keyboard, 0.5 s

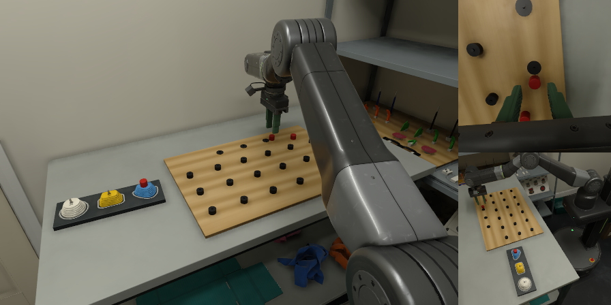R 143 460 922, 0 100 0, -37 0 93, 36. Base. Camera 519, -1 52 85, 100 2 0

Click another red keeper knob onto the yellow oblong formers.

> f14 w1
